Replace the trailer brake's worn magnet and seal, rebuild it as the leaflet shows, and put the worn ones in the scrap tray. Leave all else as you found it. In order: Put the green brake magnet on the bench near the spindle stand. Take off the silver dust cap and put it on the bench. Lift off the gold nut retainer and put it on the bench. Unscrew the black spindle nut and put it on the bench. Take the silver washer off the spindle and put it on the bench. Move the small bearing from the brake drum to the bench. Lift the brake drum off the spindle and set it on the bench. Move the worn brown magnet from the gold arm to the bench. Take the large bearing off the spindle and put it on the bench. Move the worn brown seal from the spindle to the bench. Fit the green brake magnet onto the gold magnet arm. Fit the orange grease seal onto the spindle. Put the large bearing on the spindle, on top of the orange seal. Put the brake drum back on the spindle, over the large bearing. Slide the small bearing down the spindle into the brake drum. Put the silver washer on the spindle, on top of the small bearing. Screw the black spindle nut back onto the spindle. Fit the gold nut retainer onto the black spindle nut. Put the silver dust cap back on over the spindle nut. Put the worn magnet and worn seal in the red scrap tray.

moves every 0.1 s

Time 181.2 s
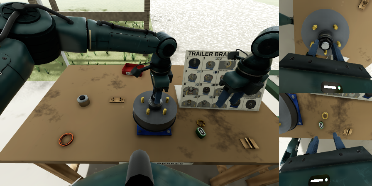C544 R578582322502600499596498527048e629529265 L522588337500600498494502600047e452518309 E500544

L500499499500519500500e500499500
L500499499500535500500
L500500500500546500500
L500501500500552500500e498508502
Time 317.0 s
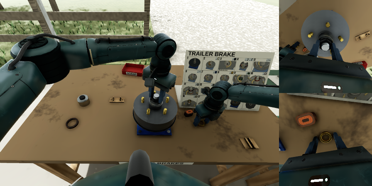C544 R577631333502600499596498527052e621544280 L521589338501600498425502566037e449532311 E500544

L502500502501505500500
hold
L500499500
R500500500 L500491499500500499500
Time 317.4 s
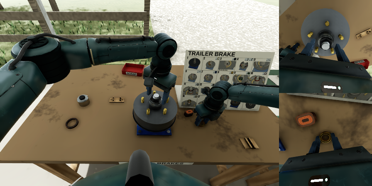C544 R577631333502600499596498527036e621544280 L522588338501600499428502569071e449532311 E500544

R500499500 L499483500500498500500
R500492500 L493477503500494500500
R500484501 L487476505500490500500
R497473501 L479485506500486500500
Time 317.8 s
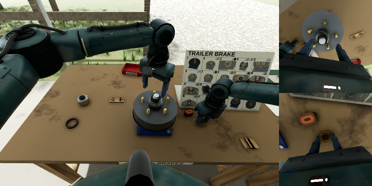C544 R576627333502600499596498527036e621542279 L518579340502600499421502561074e446528311 E500544

R493464501 L474497507500483500500e477495499
R483458501 L470503509500481500500
R472457501 L470503510500481500500
R466458502 L472505509500482500500
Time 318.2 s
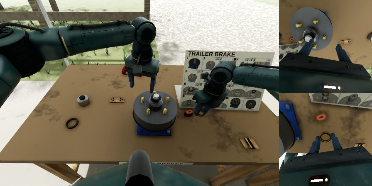C544 R568609334502600499596498527036e621537280 L505580344502600500407502537074e436527311 E500544

R465460503e484483518 L473507509500482500500
R464461503 L473508508500481500500e480503497
R463462502 L473508508499481500500e480500496
R459464502 L472509508500482500500
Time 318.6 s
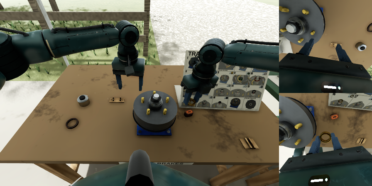C544 R552592335502600499596498527036e613529288 L492584348502600500400502509074e427529309 E500544

R455468503 L471512508500482500500
R451475504 L472512509500481500500
R449484503 L473511509500481501500
R452492503 L473510510500482501500
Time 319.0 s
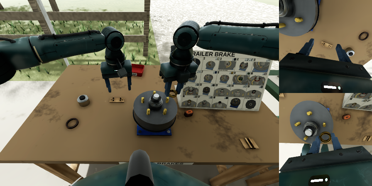C544 R531583336503600499596498527036e599524298 L480588352501600501402502481074e419531307 E500544

R457497504 L472510510500482500500
R470501503 L471512509500481500500
R482501502 L471512508500481500500e484504493
R491500501 L472512508500482500500e487501494
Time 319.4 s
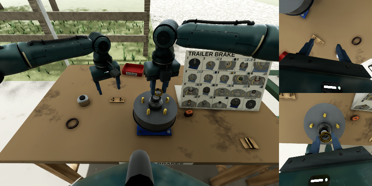C544 R520583337503600499596498527036e588524304 L468593356502600501410502457074e412534304 E500544

R496500500e496498501 L473511509500482500500
R499500500500501500500 L472510509500481500500
L471510509500481500500
L471512508500481500500
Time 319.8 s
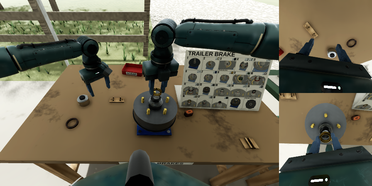C544 R518582338502600499596498526036e587523305 L455597360502600501425502434074e407535302 E500544

L472511509500482500500
L473510509500482501500
L473509509500481501500
L472510508500481500500
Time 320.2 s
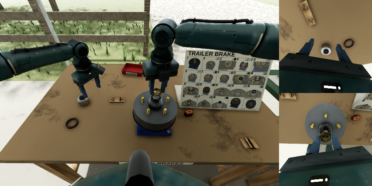C544 R518582338502600499596498526036e587523304 L441602364501600501450501414074e403537300 E500544

L471511507501482500500
L471512507501482500500
L472512506500482500500
L475510507500482500500
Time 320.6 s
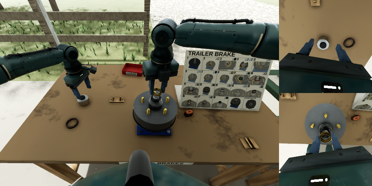C544 R518582338502600499596498526036e587523304 L428607366500600502475502403074e400540297 E500544

L479509508500484500500
L485506506500489500500
L492503503500494500500
L496502502500497500500
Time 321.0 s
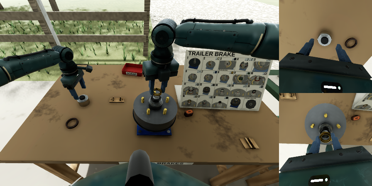C544 R518582338502600499596498526036e587523304 L422610368500600502490502401074e400542297 E500544

L498502501500498500500
L499501501
hold
hold
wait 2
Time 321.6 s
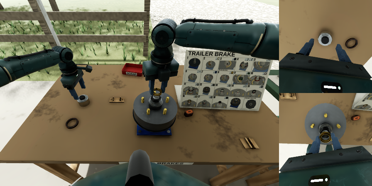C544 R518582338502600499596498526036e587523304 L422610368500600502491502400074e400542297 E500544

R500503500 L500506501
R499506500 L500514502
R499508500 L499522502e506507503
R500508501 L498526502
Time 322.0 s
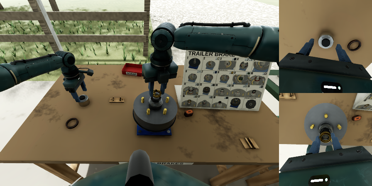C544 R518585338502600499596498526036e587524305 L422617369500600501491501400074e402545298 E500544

R501508500 L498527501
R501509500 L499524501
R500508500 L500517500
R500507500 L500511499
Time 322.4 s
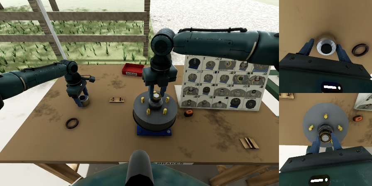C544 R518588338502600499596498526036e587526305 L421626369500600501491501400074e405550299 E500544

R500504500
hold
R501502500
R501501500
R501499500 L500500500
R501498500
hold
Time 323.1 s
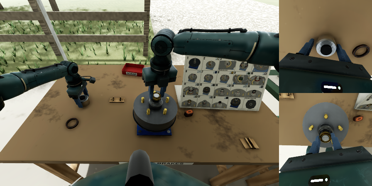C544 R518588338502600499596498526036e587526305 L421627369500600502491502400074e405550299 E500544

hold
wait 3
R501498499500501500514 L500500500500500500473
R501498499500501500512
R500498500500501500500
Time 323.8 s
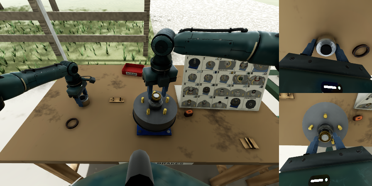C544 R519588337502600499597498526048e587526305 L421627369500600502491502400058e405550299 E500544

R499498500
R499493500500499500500
R501487500 L500499500
R512484503500499500500 L500493500
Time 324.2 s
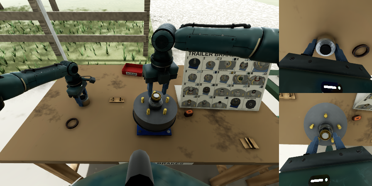C544 R519584338502600499596498526048e587525305 L421627369500600501491501400058e405550299 E500544

R524484506 L501485499
R536488508 L505472499500499501500
R543495510e528497485 L511464497500498500500
R547499511 L525465493500494500500
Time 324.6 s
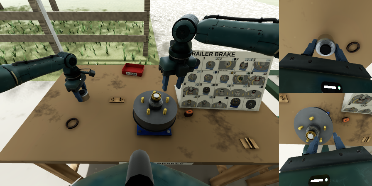C544 R535580341502600499596498527048e597523300 L425614368500600502493502400058e402545298 E500544

R547499511 L538473488500490500500e500483502
R548501512 L546478486500488500500e506485506
R548503514 L547479484499488500500e509488507
R548502514 L547477483499488500500e510488507
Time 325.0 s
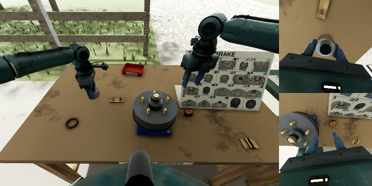C544 R556580347502600499596498527048e608525293 L444604361499600502511502401058e403538300 E500544

R547500513 L547476484500488499500
R543499511 L546477484500488499500
R538500509500499500500 L546478485500488500500
R529501507e508500492 L544478485499488500500
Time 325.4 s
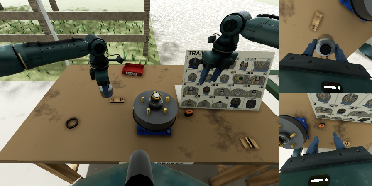C544 R572580351502600499596499527048e614526287 L462595355499600502526502404058e410534303 E500544

R520501504e504497496 L544477485499488500500
R509500502e502499498 L544477485500488500500
R503500501 L544479485500488500500
L546478486500488499500
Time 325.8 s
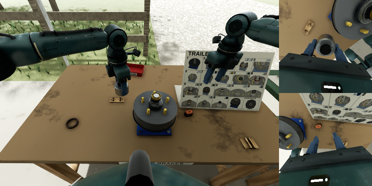C544 R577581352502600499596499528048e615526286 L483585347499600502545502411058e420529307 E500544

L548479485500487499500e534486508
L550484485500487500500
L550490485500487500500
L547496486500488500500
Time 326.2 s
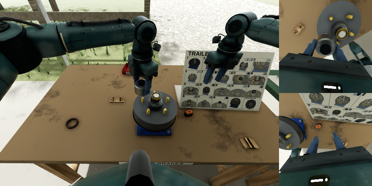C544 R577581352502600499596498528048e615526286 L505579340498600501562502421058e436525310 E500544

L542499487500489499500
L530500490500492499500
L517499495500495500500
L508499498e508496499
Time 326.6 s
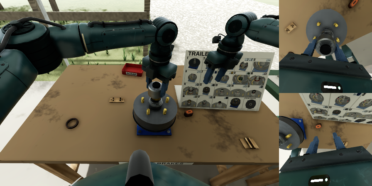C544 R577581352502600499596498528048e615526286 L516579336498600501570502429058e448525311 E500544

L505499499
hold
hold
hold
hold
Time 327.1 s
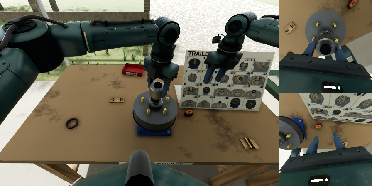C544 R577581352502600499596498528048e615526286 L517578336498600501570502428058e449524310 E500544

L500500500500499500500
hold
hold
L500503500
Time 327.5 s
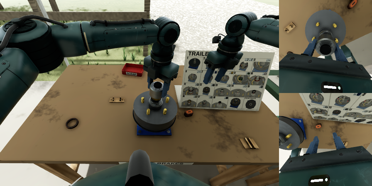C544 R577581352502600499596499528048e615526286 L517579336498600501570502429058e449524310 E500544

L500507501
L500509500
L500509500
L500512499
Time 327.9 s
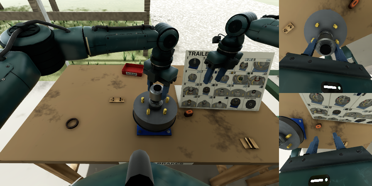C544 R577581352502600499596499527048e615526286 L517583336498600501570502429058e449526311 E500544

L500515499
L500516500
L500515500
L499512500
